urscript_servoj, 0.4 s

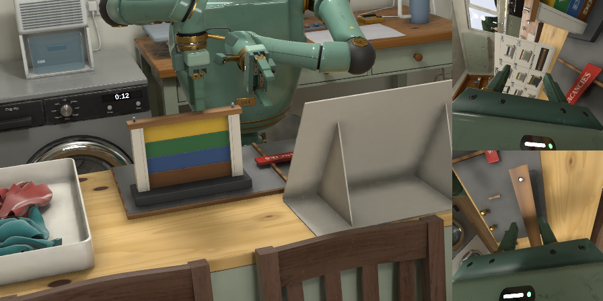R joints 107 18 -93 57 -122 117 -99, 609 -149 1076, 0 0 -100, 99 17 0, 42. L joints 73 11 -86 117 59 -154 63, 505 21 1057, 94 16 -31, -31 -5 -95, 69. Torso joints 328. Camera 2184 -195 1550, -93 6 -35, 9 99 -7
servoj([1.8643, 0.3115, -1.6173, 1.0007, -2.1223, 2.0340, -1.7313]) # right
rq_move(158) # right
servoj([1.2762, 0.1882, -1.4948, 2.0502, 1.0348, -2.6945, 1.0916]) # left
rq_move(96) # left
set_torso([0.328])

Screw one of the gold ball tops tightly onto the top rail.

servoj([1.8672, 0.5187, -1.5769, 1.4429, -2.1235, 2.0471, -1.4993]) # right
